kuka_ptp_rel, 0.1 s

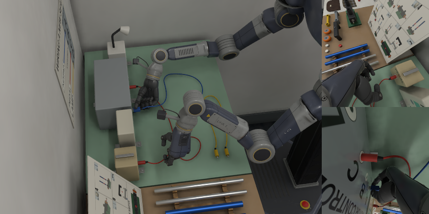R joints 16 48 -29 48 65 -64 126, 699 -81 55, 60 80 -5, -14 4 -99, 1, tips 12 36 124, 19 58 126, 7 45 63, -10 43 57, -22 42 51. L joints 7 50 -19 78 -2 -108 110, 626 198 142, 43 -39 -81, -1 -90 43, 15, tips 17 -26 106, 17 -68 108, 6 -43 74, -10 -40 66, -22 -39 59. Torso joints 529. Base. Camera 717 954 1306, -7 -63 -77, -99 14 -2

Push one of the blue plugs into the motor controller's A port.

R: PTP_REL {A1 -0.12, A2 0.18, A3 0.04, A4 -0.25, A5 0.05, A6 0.04, A7 -0.04}
R: GRIP(0.3)
R: SET_thumb({thumb_x -0.1, thumb_y 1.2, thumb_z -0.1})
R: SET_index({index_x -0.2, index_y -1.6, index_z -0.2})
L: GRIP(15.4)
